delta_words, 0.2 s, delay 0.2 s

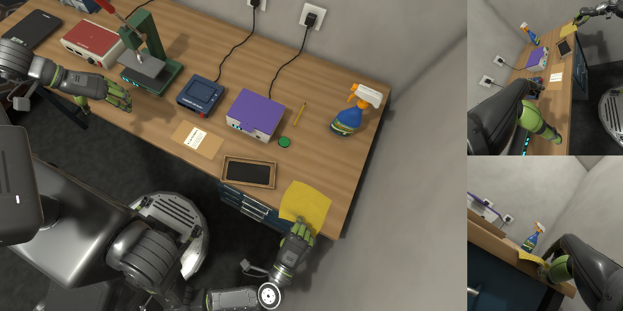R 204 757 80, 43 47 77, 23 -88 41, 5, tips 15 32 124, 15 62 125, 6 43 74, -10 40 66, -21 39 59. L -366 576 378, 2 100 1, -99 2 -11, 96, tips 15 12 123, 21 -106 124, 4 -106 125, -13 -107 122, -28 -104 102. Camera 1545, 0 93 38, 100 0 0

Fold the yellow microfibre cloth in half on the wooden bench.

R left 2 up 1 near 2 close 5t500504500i501492500m500500500r500500500l501500500 L right 0
